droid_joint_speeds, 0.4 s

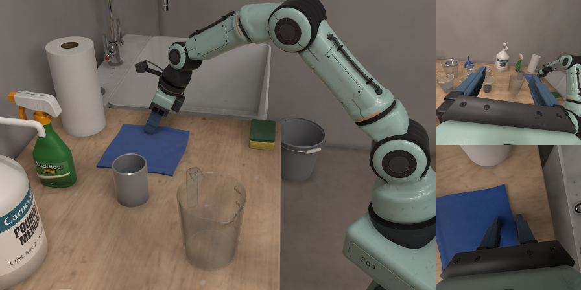R joints 57 22 -13 82 23 34 143, 208 -713 20, 29 -31 -91, -73 -68 0, 36. L joints -54 -46 -21 134 28 22 118, 230 76 378, 54 -84 -7, -84 -54 1, 94. Torso joints 305. Camera 666 134 643, -51 -63 -59, -79 61 3

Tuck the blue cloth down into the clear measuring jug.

[0.01, 0.03, 0.01, -0.01, 0.02, -0.01, -0.02, 0.62, 0.00, 0.01, 0.01, 0.00, 0.00, -0.01, 0.00, 0.00, 0.000]
